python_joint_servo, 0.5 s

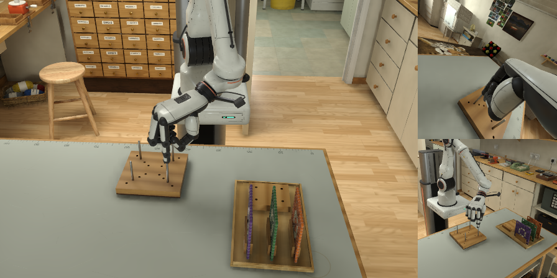R joints -13 5 131 -93 63 116, 567 -78 106, 24 -24 -94, 41 -85 32, 0, tips 30 63 114, 25 67 177, 9 62 106, -14 57 94, -31 55 85. Torso joints 455. Base. Camera 1461 37 772, -83 0 -56, 0 100 1
arm.servo_j([-0.228, 0.086, 2.286, -1.621, 1.107, 2.017])
arm.gripper.move(0.000)
arm.move_thumb(0.030, 0.063, 0.114)
arm.move_index(0.025, 0.067, 0.177)
arm.move_middle(0.009, 0.062, 0.106)
arm.move_ring(-0.014, 0.057, 0.094)
arm.move_little(-0.031, 0.055, 0.085)
torso.move(0.455)
base.move(0.000, 0.000, 0.000)

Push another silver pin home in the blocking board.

arm.servo_j([-0.227, 0.090, 2.280, -1.617, 1.107, 2.009])
arm.move_index(0.025, 0.068, 0.177)
arm.move_middle(0.009, 0.061, 0.105)
arm.move_little(-0.032, 0.055, 0.085)
